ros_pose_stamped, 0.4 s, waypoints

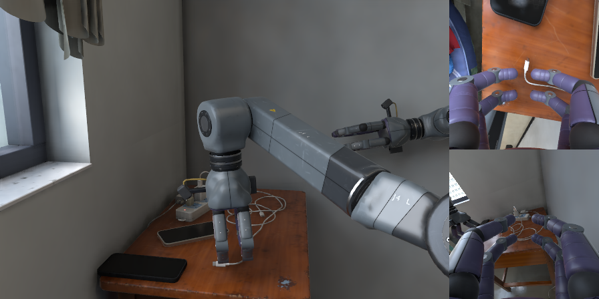R 564 -48 925, 62 76 -18, 71 -65 -27, 29, tips 22 -25 176, 22 24 176, -22 24 176, -22 -24 176. L 433 412 771, -4 -7 -100, 86 -51 0, 21, tips 22 20 156, 22 -20 156, -22 -21 156, -22 21 156. Camera -128 812 1132, 81 -55 -21, -56 -83 0
right_pose: {position: {x: 0.5640, y: -0.0484, z: 0.9254}, orientation: {x: -0.732, y: -0.231, z: -0.535, w: 0.352}}
right_gripper: {position: 0.0295}
right_thumb: {thumb_x: 0.0221, thumb_y: -0.0245, thumb_z: 0.1760}
right_index: {index_x: 0.0221, index_y: 0.0241, index_z: 0.1761}
right_middle: {middle_x: -0.0221, middle_y: 0.0241, middle_z: 0.1761}
right_ring: {ring_x: -0.0221, ring_y: -0.0241, ring_z: 0.1761}
left_pose: {position: {x: 0.4330, y: 0.4119, z: 0.7713}, orientation: {x: 0.868, y: 0.494, z: -0.035, w: 0.018}}
left_gripper: {position: 0.0206}
left_thumb: {thumb_x: 0.0217, thumb_y: 0.0198, thumb_z: 0.1560}
left_index: {index_x: 0.0221, index_y: -0.0200, index_z: 0.1557}
left_middle: {middle_x: -0.0221, middle_y: -0.0209, middle_z: 0.1556}
left_ring: {ring_x: -0.0221, ring_y: 0.0210, ring_z: 0.1560}

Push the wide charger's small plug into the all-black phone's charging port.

right_pose: {position: {x: 0.5639, y: -0.0482, z: 0.9254}, orientation: {x: -0.732, y: -0.231, z: -0.535, w: 0.352}}
right_gripper: {position: 0.0299}
right_thumb: {thumb_x: 0.0221, thumb_y: -0.0248, thumb_z: 0.1761}
right_index: {index_x: 0.0221, index_y: 0.0242, index_z: 0.1762}
right_middle: {middle_x: -0.0221, middle_y: 0.0242, middle_z: 0.1762}
right_ring: {ring_x: -0.0221, ring_y: -0.0242, ring_z: 0.1762}
left_pose: {position: {x: 0.4318, y: 0.4119, z: 0.7699}, orientation: {x: 0.870, y: 0.492, z: -0.035, w: 0.018}}
left_gripper: {position: 0.0192}
left_thumb: {thumb_x: 0.0218, thumb_y: 0.0203, thumb_z: 0.1560}
left_index: {index_x: 0.0221, index_y: -0.0199, index_z: 0.1558}
left_middle: {middle_x: -0.0221, middle_y: -0.0199, middle_z: 0.1556}
left_ring: {ring_x: -0.0221, ring_y: 0.0193, ring_z: 0.1560}
